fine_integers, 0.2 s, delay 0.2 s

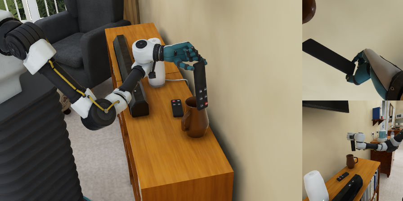R 396 -597 351, -35 -94 -3, 94 -35 0, 29, tips 15 16 124, 15 75 125, 7 45 65, -10 43 58, -21 41 53. Camera -658 -1167 983, 67 50 -54, 56 -82 -7
39568,-59739,35053,14929,10386,-14488,2883,1508,1582,12410,1481,7454,12520,654,4476,6455,-964,4257,5757,-2145,4085,5254

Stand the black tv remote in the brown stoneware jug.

44456,-56247,34967,14145,10681,-14116,1338,1491,2300,12322,1545,6760,12418,656,4484,6457,-971,4277,5744,-2120,4085,5252
